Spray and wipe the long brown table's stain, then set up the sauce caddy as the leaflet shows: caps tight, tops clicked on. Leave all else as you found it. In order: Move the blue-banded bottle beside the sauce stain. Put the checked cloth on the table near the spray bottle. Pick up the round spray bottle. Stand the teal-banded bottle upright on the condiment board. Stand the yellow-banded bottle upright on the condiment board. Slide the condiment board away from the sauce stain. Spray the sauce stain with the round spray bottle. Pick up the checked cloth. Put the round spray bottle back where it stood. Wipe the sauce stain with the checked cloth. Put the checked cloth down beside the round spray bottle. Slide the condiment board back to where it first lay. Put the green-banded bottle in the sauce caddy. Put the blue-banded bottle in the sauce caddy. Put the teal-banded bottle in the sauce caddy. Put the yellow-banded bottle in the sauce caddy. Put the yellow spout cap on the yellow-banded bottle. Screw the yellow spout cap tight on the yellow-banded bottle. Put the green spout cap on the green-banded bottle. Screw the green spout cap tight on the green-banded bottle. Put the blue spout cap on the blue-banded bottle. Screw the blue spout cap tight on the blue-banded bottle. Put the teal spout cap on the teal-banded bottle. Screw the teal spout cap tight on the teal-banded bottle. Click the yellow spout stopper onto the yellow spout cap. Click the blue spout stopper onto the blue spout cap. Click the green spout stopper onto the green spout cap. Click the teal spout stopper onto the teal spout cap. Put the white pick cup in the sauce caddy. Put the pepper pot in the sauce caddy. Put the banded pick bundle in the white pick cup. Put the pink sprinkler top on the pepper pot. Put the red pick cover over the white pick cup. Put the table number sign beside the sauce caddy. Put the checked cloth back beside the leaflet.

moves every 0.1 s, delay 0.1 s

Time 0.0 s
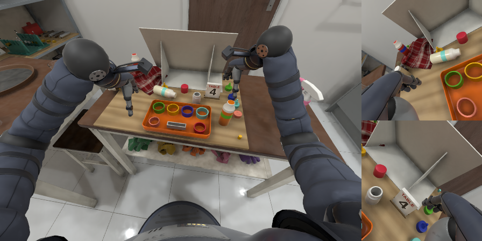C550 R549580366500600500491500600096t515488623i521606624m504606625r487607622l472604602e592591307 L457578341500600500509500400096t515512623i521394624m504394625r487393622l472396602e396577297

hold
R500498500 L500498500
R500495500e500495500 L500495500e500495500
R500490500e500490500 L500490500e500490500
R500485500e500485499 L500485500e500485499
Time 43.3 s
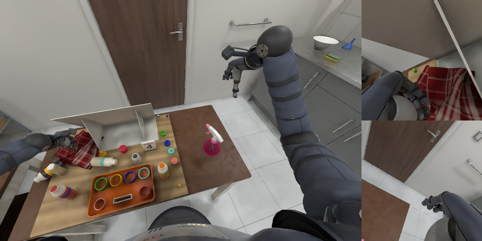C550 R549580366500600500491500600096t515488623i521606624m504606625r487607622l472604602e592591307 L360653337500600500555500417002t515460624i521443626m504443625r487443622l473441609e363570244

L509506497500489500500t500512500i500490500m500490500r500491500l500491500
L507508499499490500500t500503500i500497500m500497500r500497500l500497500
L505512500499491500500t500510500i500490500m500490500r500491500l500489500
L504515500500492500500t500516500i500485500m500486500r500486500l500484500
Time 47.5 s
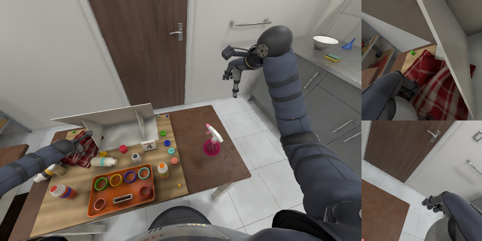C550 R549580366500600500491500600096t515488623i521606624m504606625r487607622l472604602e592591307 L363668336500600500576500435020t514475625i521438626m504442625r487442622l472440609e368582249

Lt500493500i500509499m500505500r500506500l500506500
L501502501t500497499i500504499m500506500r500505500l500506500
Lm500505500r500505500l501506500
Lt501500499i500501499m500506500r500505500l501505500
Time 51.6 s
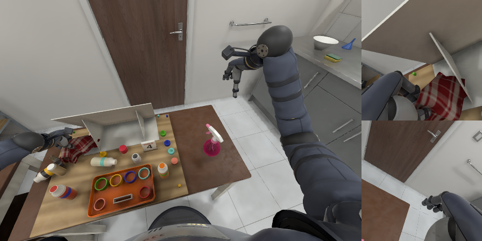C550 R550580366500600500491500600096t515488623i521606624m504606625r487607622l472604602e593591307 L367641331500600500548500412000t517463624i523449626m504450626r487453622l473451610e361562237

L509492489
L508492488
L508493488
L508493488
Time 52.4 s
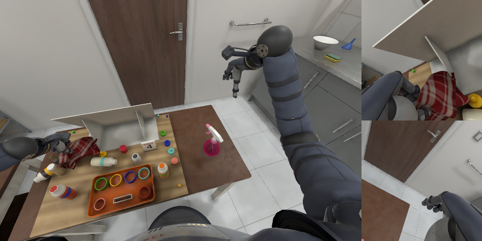C550 R549580366500600500491500600096t515488623i521606624m504606625r487607622l472604602e592591307 L373636323501600500547499412000t517463624i523449626m504450626r487453622l473451610e360554231

hold
hold
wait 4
L501499499
L504494496500502500500
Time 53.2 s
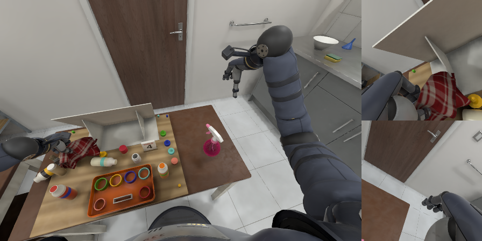C550 R550580366500600500491500600096t515488623i521606624m504606625r487607622l472604602e593591307 L373636323500600500547500412000t517463624i523449626m504450626r487453622l473451610e361554231

L507488493500503500500
L509485492500503500500
L510485492500503500500
L510485492500504500500
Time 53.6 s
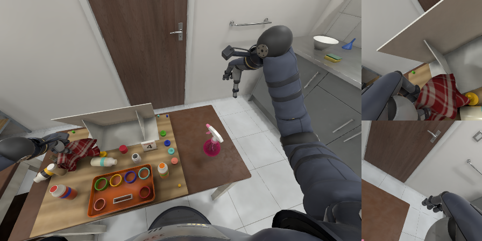C550 R550580366500600500491500600096t515488623i521606624m504606625r487607622l472604602e593591307 L376632321500600500545500411000t517463624i523449626m504450626r487453622l473451610e361551229

L509485492500504500500
L509486492500503500500
L509487493500503500500
L506491495
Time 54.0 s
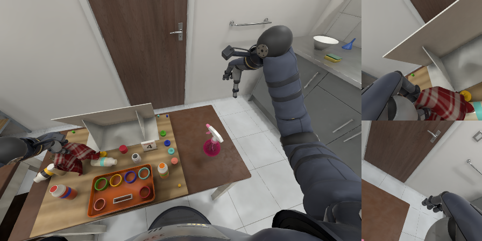C550 R550580366500600500491500600096t515488623i521606624m504606625r487607622l472604602e593591307 L380625317500600500540500408000t517463624i523449626m504450626r487453622l473451610e361545226

hold
hold
hold
hold
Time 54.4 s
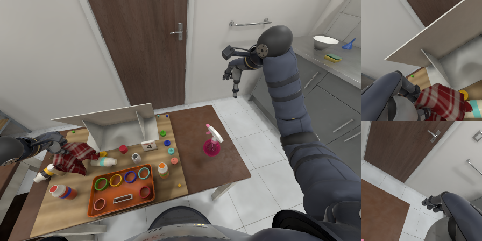C550 R550580366500600500491500600096t515488623i521606624m504606625r487607622l472604602e592591307 L381623316500600500538500408000t517463624i523449626m504450626r487453622l473451610e361544224

hold
hold
hold
hold
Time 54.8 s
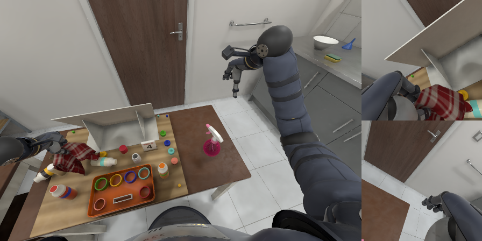C550 R550580366500600500491500600096t515488623i521606624m504606625r487607622l472604602e593591307 L381623316500600500538500408000t517463624i523449626m504450626r487453622l473451610e361544225

hold
hold
hold
hold
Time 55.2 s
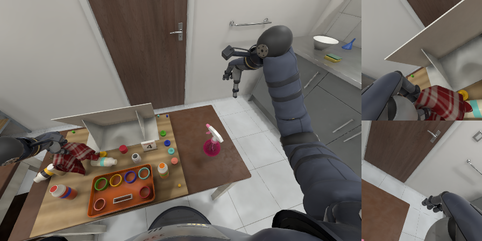C550 R550580366500600500491500600096t515488623i521606624m504606625r487607622l472604602e593591307 L381623316500600500538500408000t517463624i523449626m504450626r487453622l473451610e361544224

hold
hold
hold
hold
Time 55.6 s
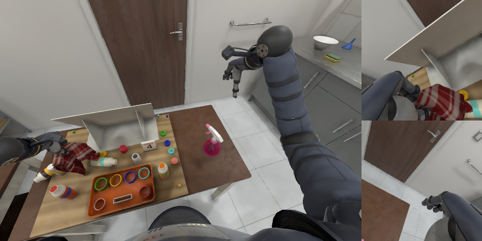C550 R550580366500600500491500600096t515488623i521606624m504606625r487607622l472604602e593591307 L381623316500600500538500408000t517463624i523449626m504450626r487453622l473451610e361544224

hold
hold
hold
hold
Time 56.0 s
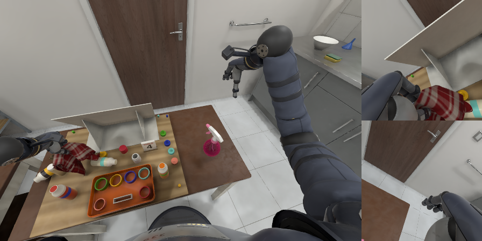C550 R550580366500600500491500600096t515488623i521606624m504606625r487607622l472604602e593591307 L381623316500600500538500408000t517463624i523449626m504450626r487453622l473451610e361544224

Ri501500500m501500500r500484501l500495502
Ri502500500r500456492l502471507
Ri502500500m502500500r502438465l506442491
Rr503454448l507442463
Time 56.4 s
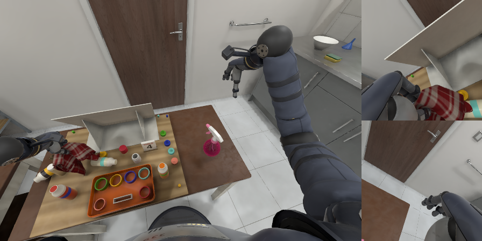C550 R550580366500600500491500600096t515488623i522605624m505606625r487586622l472594606e593591307 L381623316500600500538500408000t517463624i523449626m504450626r487453622l473451610e361544224

Rl505469455
Rr501497481l501494468
hold
R500501500r500500496l500500495 L500499500
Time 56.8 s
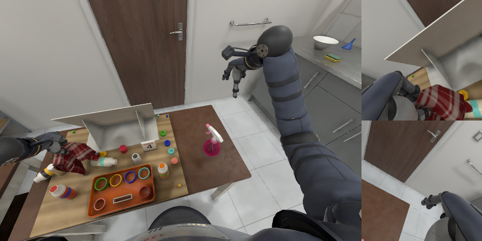C550 R550580366500600500491500600096t515488623i523606624m506606625r490540570l479539564e593591307 L381623316500600500538500408000t517463624i523449626m504450626r487453622l473451610e361544224

R502511498497498508500e510505490 L503491501500502500500
R505525495493496517500r500500498e523511477 L507480502500503500500
R508533494491496522500r500501499e527515469 L511473504500504500500
R508535494490495523500e518520468 L514472506500504500500
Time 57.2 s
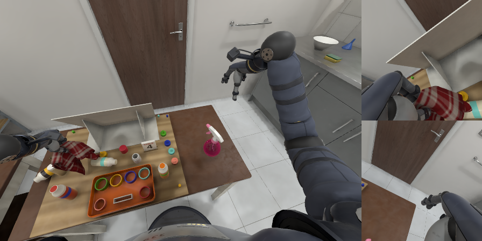C550 R550585365489599495488504599096t515488623i523606624m506606625r490540567l478539559e598593302 L383620316500600500536500407000t517463624i523449626m504450626r487453622l473451610e362543224

R506535494490495524500 L516475509500505500500
R504536495490495523500 L519479512500506500500
R503536495491495523500 L521480514500506500500
R504536495491495523500 L523480515500506500500
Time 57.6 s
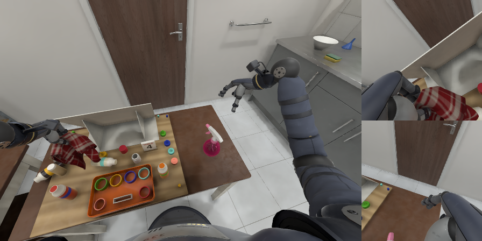C550 R551600362457588479477513597096t515488623i523606624m506606625r490541566l478539559e601603290 L389609320500600500529500404000t517463624i523449626m504450626r487453622l473451610e361545225

R505537494490496523500 L525481515500506500500
R505537494490496523500 L527483514500506500500
R503538494491495523500 L527485514500507500500
R502538494491495523500 L528487513500507499500
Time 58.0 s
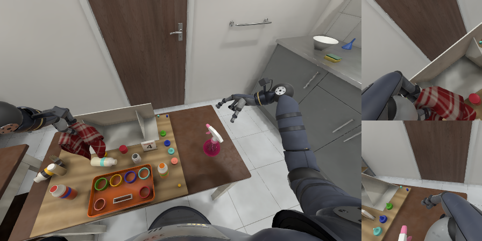C550 R552615359433564464466516593096t515488623i523606624m506606625r490541566l478539559e598612281 L400601326500600500521500402000t517463624i523449626m504451626r487453622l473451610e360554234

R502538494490495522500 L529489512500507499500e506520532
R503537494490495522500 L531490511500507500500e507518533
R503537495490495522500 L532492511500507500500
R502537495491495522500 L532493511500507500500
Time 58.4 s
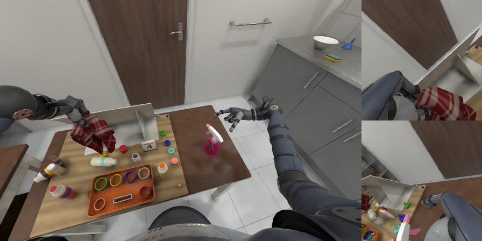C550 R552630356419533451454515587096t515488623i523606624m506606625r490541566l478539559e591616281 L412595332500600500510500401000t517463624i523449626m504451626r487453622l473451610e362563247

R501525495494496515500 L531493511500507500500
R500510497 L530493510500507500500
L521494506
L509497502
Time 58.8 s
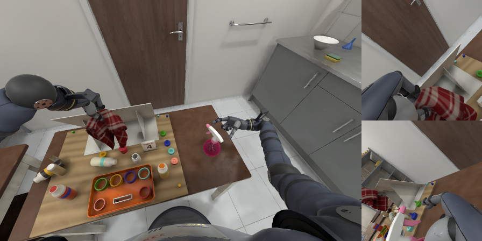C550 R553639354417510445446512583096t515488623i523606624m506606625r490541566l478539559e586615287 L426593336500600500500500400000t517463624i523448626m504451626r487453622l473451610e367570261

hold
hold
hold
hold
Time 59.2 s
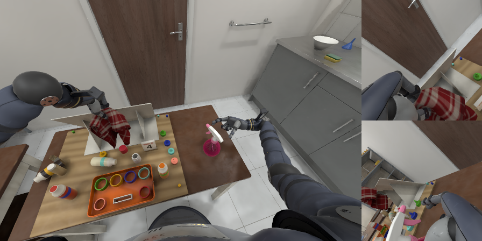C550 R553639354417510445446512583096t515488623i523606624m506606625r490541566l478539559e586615287 L428592337500600500499500400000t517463624i523448626m504451626r487453622l473451610e369571264

hold
hold
hold
hold
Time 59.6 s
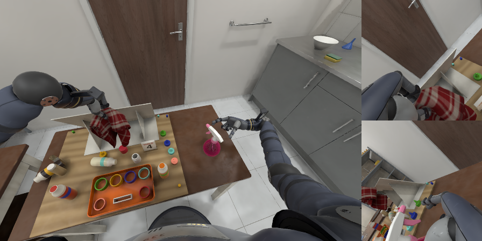C550 R553639354417510445446512583096t515488623i523606624m506606625r490541566l478539559e586615287 L428592337500600500499500400000t517463624i523448626m504451626r487453622l473451610e368571264

hold
hold
R500500500
hold
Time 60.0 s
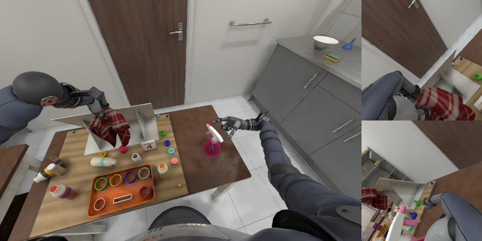C550 R553639354417510445446512583096t515488623i523606624m506606625r490541566l478539559e586615287 L428592337500600500499500400000t517463624i523448626m504451626r487453622l473451610e368571264

hold
hold
hold
hold
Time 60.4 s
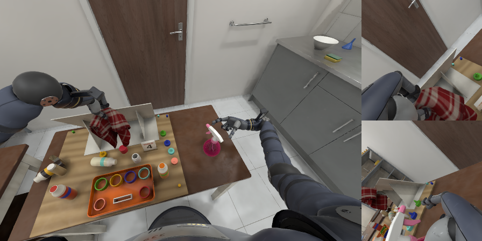C550 R553639354417510445446512583096t515488623i523606624m506606625r490541566l478539559e586615287 L428592337500600500499500400000t517463624i523448626m504451626r487453622l473451610e368571264

hold
hold
hold
hold
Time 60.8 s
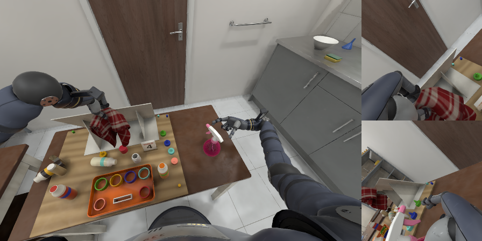C550 R553639354417510445446512583096t515488623i523606624m506606625r490541566l478539559e586615287 L428592337500600500499500400000t517463624i523448626m504451626r487453622l473451610e368571264

hold
hold
hold
hold
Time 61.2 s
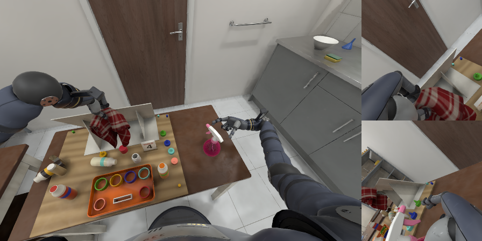C550 R553639354417510445446512583096t515488623i523606624m506606625r490541566l478539559e586615287 L428592337500600500499500400000t517463624i523448626m504451626r487453622l473451610e368571264

hold
hold
hold
hold
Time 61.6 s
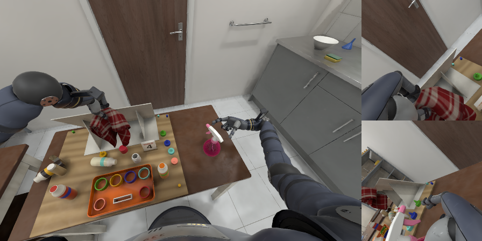C550 R553639354417510445446512583096t515488623i523606624m506606625r490541566l478539559e586615287 L428592337500600500499500400000t517463624i523448626m504451626r487453622l473451610e368571264

hold
hold
hold
hold
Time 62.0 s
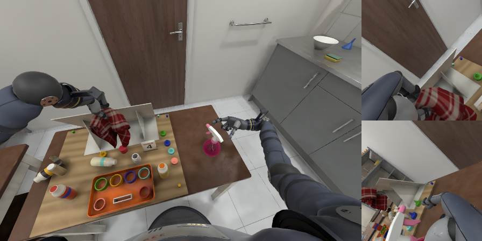C550 R553639354417510445446512583096t515488623i523606624m506606625r490541566l478539559e586615287 L428592337500600500499500400000t517463624i523448626m504451626r487453622l473451610e368571264

hold
hold
hold
hold
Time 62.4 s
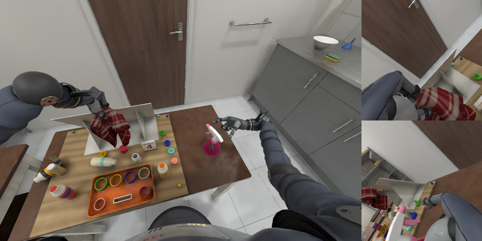C550 R553639354417510445446512583096t515488623i523606624m506606625r490541566l478539559e586615287 L428592337500600500499500400000t517463624i523448626m504451626r487453622l473451610e368571264

hold
hold
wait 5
R490502494
R481505489t500501500i500498501
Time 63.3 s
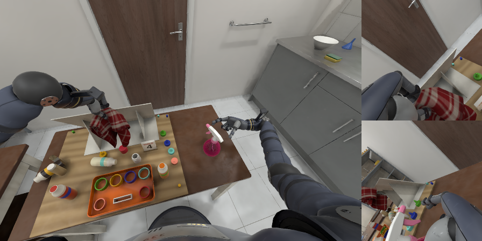C550 R553639354417510445446512583096t515488623i523606624m506606625r490541566l478539559e586615287 L428592337500600500499500400000t517463624i523448626m504451626r487453622l473451610e368571264

R479505486i500499501m500499500
R481502488t500503501i500498501m500497500
R483502489500501501500t500502501
R485502490
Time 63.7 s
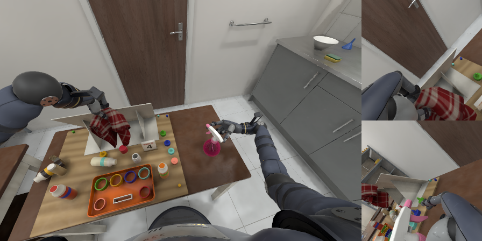C550 R544641349417510445446512583096t515490624i523603625m506604625r490541566l478539559e583620280 L428592337500600500499500400000t517463624i523448626m504451626r487453622l473451610e368571264

R490501493
hold
hold
Rt500505500i501496500m500496500
Rt500506500m500495500
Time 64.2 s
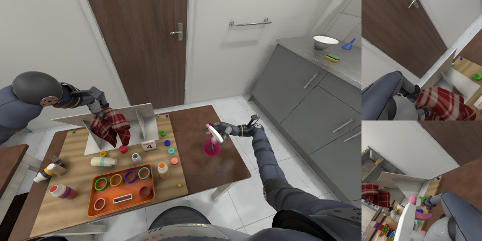C550 R540641346417510446447512584096t515491624i523603625m506603625r490541566l478539559e582623276 L428592337500600500499500400000t517463624i523448626m504451626r487453622l473451610e368571264

Rt500505500i500495500m500495500
Rt500505500i500495500m500495500
Rt500506500i500495500m500495500
Rt500506500i500495500m500495500
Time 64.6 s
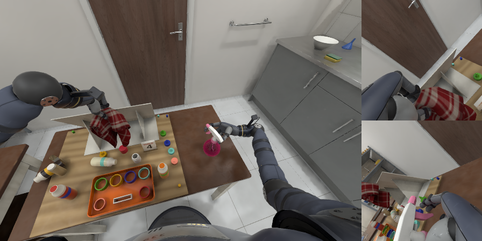C550 R540641346417510446447512584084t515497624i524596625m506597625r490541566l478539559e582623276 L428592337500600500499500400000t517463624i523448626m504451626r487453622l473451610e368571264

Rt500506500i500496500m500495500
Rt500506500i500495500m500495500
Rt500506500i500495500m501500500
Rt500505500i500495500m500501500
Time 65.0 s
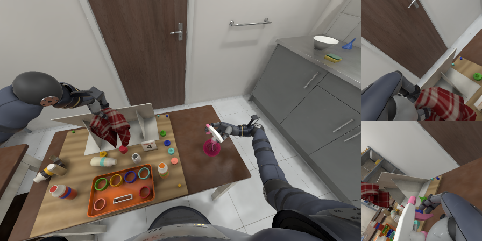C550 R540641346417510446447512584071t515505624i524590625m506592625r490541566l478539559e582623276 L428592337500600500499500400000t517463624i523448626m504451626r487453622l473451610e368571264

Rt500505500i500495500
Rt499500500i500495500
Rt500499500i500495500
Ri500495500
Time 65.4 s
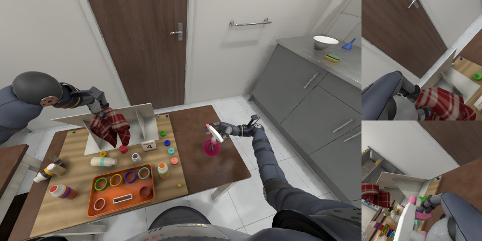C550 R540641346417510446447512584064t515509624i524584625m506593625r490541566l478539559e582623276 L428592337500600500499500400000t517463624i523448626m504451626r487453622l473451610e368571264

Ri500495500
Rt500504500i500499500m500498500
Rt500509500i500498500m500496500r500500498l501501498
Rt500512500i499496500m500495500r500500497
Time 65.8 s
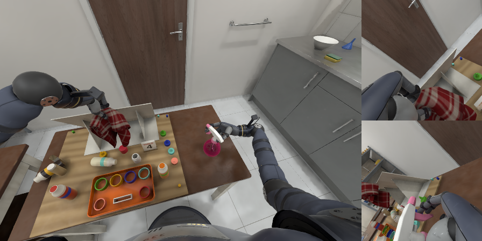C550 R540641346417510446447512584064t515508624i524581626m506592625r490541566l478539559e582623276 L428592337500600500499500400000t517463624i523448626m504451626r487453622l473451610e368571264

Rl501501497
Ri499493499m500494499r500500497
Rr500500497l500500498
Rm500495500r500500497l500500498
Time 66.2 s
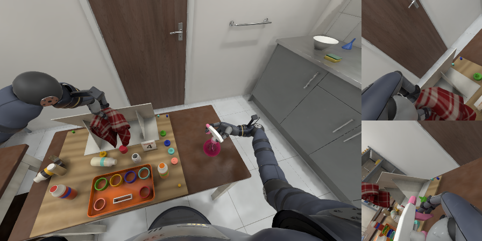C550 R540641346417510446447512584060t515511625i524581626m506591625r490541563l479540556e582623276 L428592337500600500499500400000t517463624i523448626m504451626r487453622l473451610e368571264

Rt500510499m500497500r500500497l500500498
hold
Ri500495500r500501497l500501498
hold
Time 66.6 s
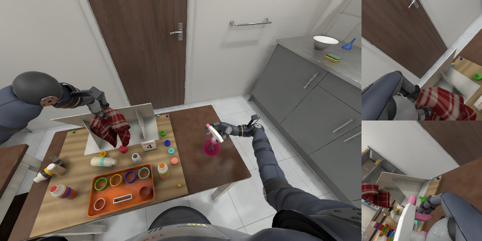C550 R540641346417510446447512584059t515510624i523580625m506589625r490540560l479540554e582623276 L428592337500600500499500400000t517463624i523448626m504451626r487453622l473451610e368571264

R500498500
R500491500499500499500r499501498l500501498
R501484499497500498500
R502481497493500496500
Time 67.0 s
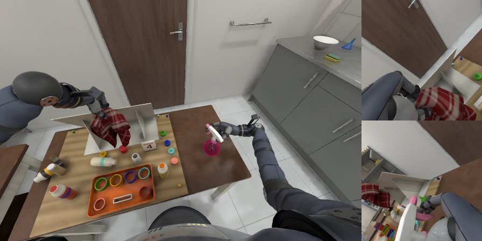C550 R540640346417510446447513584059t513511624i524580626m506590625r490542557l478541552e582623275 L428592337500600500499500400000t517463624i523448626m504451626r487453622l473451610e368571264

R503482495489500493500t504510499i499492499m500495500r500501499
R503486495488500492500
R503489496489500493500
R503491496489499494500
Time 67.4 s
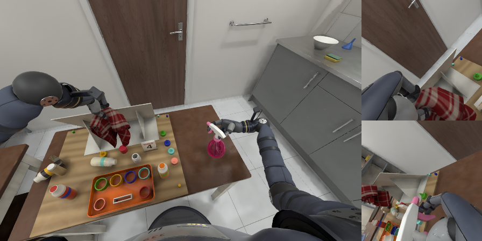C550 R542633345417510444449528581057t513512624i524580625m506589625r490543556l478542551e586622273 L428592337500600500499500400000t517463624i523448626m504451626r487453622l473451610e368571264

R503491496489499493500
R503490496489500493500
R502490496490500494500t505510500
R501494497494500496500
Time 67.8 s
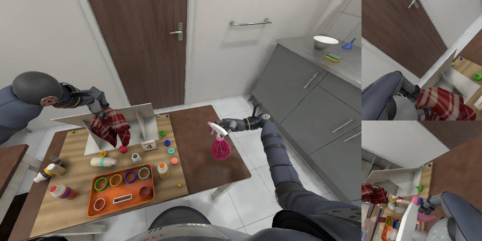C550 R543629343419509443452546575056t513513624i524580625m506588625r490543556l478542551e590621273 L428592337500600500499500400000t517463624i523448626m504451626r487453622l473451610e368571264

hold
hold
hold
hold
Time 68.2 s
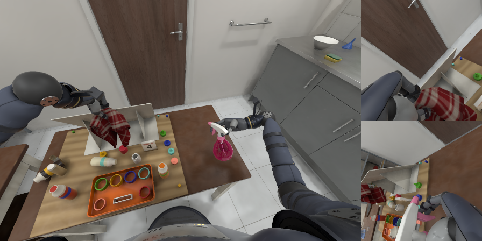C550 R543628342419509442454551572056t514513624i524580625m506588625r490543556l478542551e591620273 L428592337500600500499500400000t517463624i523448626m504451626r487453622l473451610e368571264

R500500499499500500500
hold
hold
R500499500
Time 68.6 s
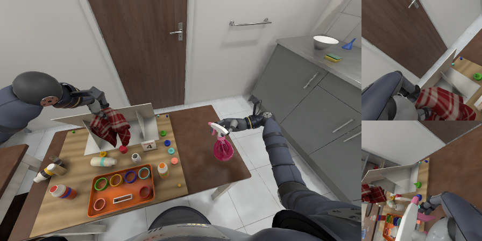C550 R543628342419508442454552572056t514513624i524580625m506588625r490543556l478542551e591620273 L428592337500600500499500400000t517463624i523448626m504451626r487453622l473451610e368571264

hold
hold
hold
hold
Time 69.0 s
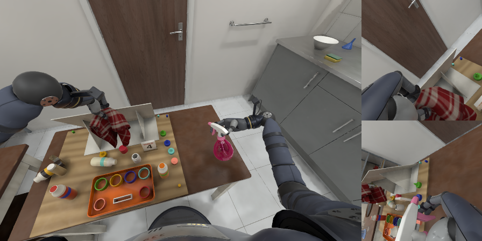C550 R543628342419508442454552572056t514513624i524580625m506588625r490543556l478542551e591620273 L428592337500600500499500400000t517463624i523448626m504451626r487453622l473451610e368571264

hold
hold
Rt505510499m499496500
hold
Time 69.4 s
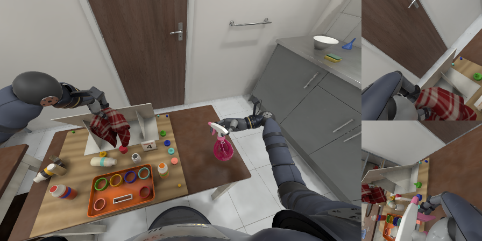C550 R543628342419508442454552572056t514513624i524580625m506588625r490543556l478542551e591620273 L428592337500600500499500400000t517463624i523448626m504451626r487453622l473451610e368571264

hold
hold
hold
hold
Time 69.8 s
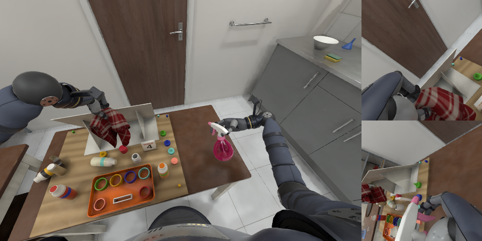C550 R543628342419508442454552572056t515513624i524580625m506588625r490543556l478542551e591620273 L428592337500600500499500400000t517463624i523448626m504451626r487453622l473451610e368571264

hold
hold
hold
hold
